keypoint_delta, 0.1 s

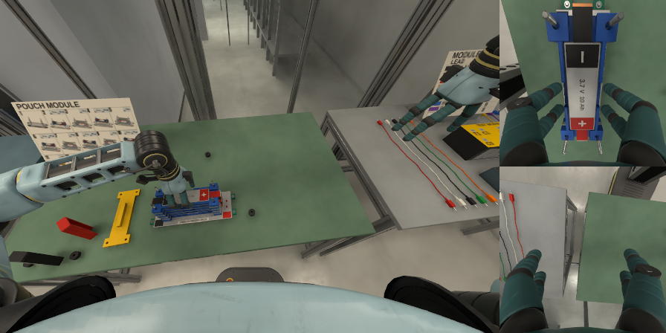R 440 282 322, 0 100 0, -97 0 -25, 112, tips 19 -66 131, 19 66 131, -19 66 131, -19 -66 131. L -211 498 241, 0 100 0, -12 0 99, 57, tips 18 37 131, 19 -37 131, -19 -37 131, -19 36 131. Base. Head 0 54. Camera 622, 0 81 58, 100 0 0

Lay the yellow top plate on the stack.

R500500500t500500500i500500500m500500500r500500500 L496479501503501477495501521t500488500i500512500m500512500r500488500 B500500500
